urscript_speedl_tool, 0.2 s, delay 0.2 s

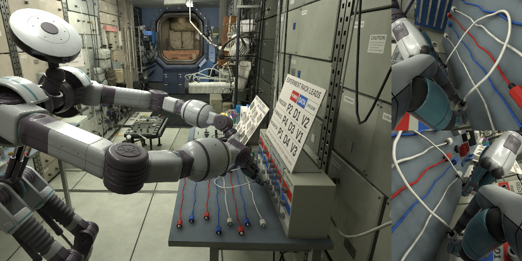R 279 590 1063, 64 76 -1, 1 0 100, 4, tips 23 41 154, 24 75 156, 9 56 78. L 262 591 1207, 64 77 -3, 4 0 100, 5, tips 25 -39 153, 24 -73 156, 8 -56 78. Base. Camera 653, 0 32 95, 100 1 0

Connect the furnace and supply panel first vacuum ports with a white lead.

speedl(in_tool([-0.007, -0.003, 0.011, 0.00, 0.00, 0.00]), a=5) # right
rq_move(255) # right
set_thumb([-0.004, 0.008, -0.005]) # right
set_index([0.000, 0.000, 0.000]) # right
set_middle([0.000, 0.000, 0.006]) # right
speedl(in_tool([0.000, 0.000, 0.000, 0.00, 0.00, 0.00]), a=5) # left
rq_move(255) # left
set_thumb([0.000, 0.000, 0.000]) # left
set_index([0.000, 0.000, 0.000]) # left
set_middle([0.000, 0.000, 0.000]) # left
set_base([0.000, 0.000, 0.00])
